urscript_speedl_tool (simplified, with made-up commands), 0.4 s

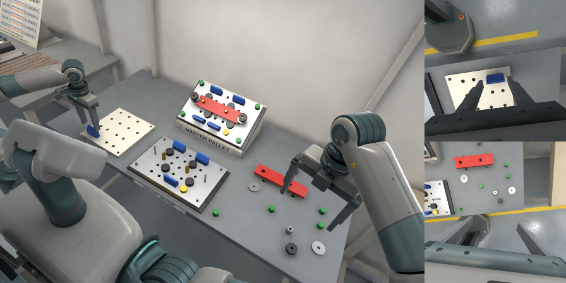R 295 554 344, 1 100 0, 70 0 -72, 128. L -459 787 842, 0 100 0, -85 0 53, 70. Base. Camera 867, 7 71 71, 100 -9 0

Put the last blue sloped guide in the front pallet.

right: speedl(in_tool([0.000, 0.000, 0.000, 0.00, 0.00, 0.00]), a=5)
right: rq_move(0)
left: speedl(in_tool([0.000, 0.001, 0.070, 0.01, 0.02, -0.02]), a=5)
left: rq_move(116)
set_base([0.000, 0.000, 0.000])
